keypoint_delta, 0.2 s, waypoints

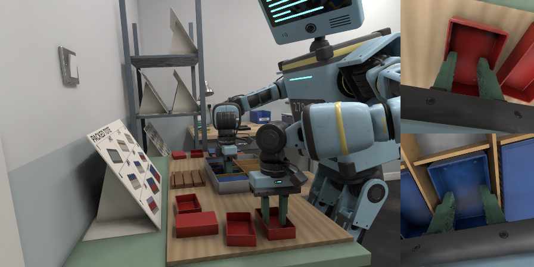R 91 306 861, 0 100 0, 13 0 -99, 36. L 167 311 534, 0 100 0, -100 0 -8, 30. Base. Camera 344, -1 16 99, 100 5 0

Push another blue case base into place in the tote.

R500500500499500508501500491 L500500500 B500500500
